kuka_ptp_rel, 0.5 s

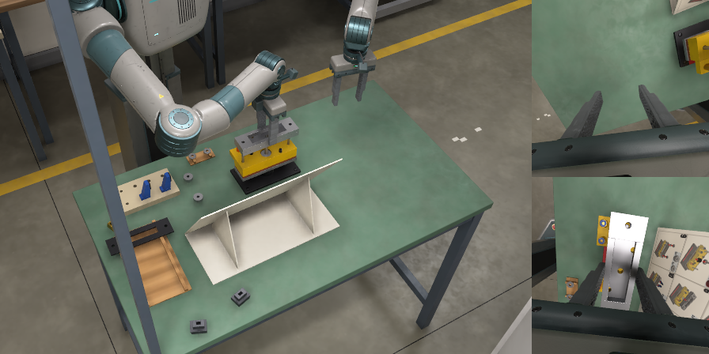R joints 76 5 -95 109 -105 89 27, 437 88 176, 0 0 -100, 98 -21 0, 56. L joints 92 65 -112 119 81 -72 -149, 490 374 187, -1 0 -100, -41 -91 1, 68. Torso joints 896. Base. Camera 1385 -773 1506, -47 43 -77, 66 76 2

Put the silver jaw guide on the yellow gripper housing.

R: PTP_REL {A1 -0.68, A2 0.13, A3 -0.73, A4 -0.27, A5 -1.09, A6 -0.49, A7 -0.17}
R: GRIP(45.8)
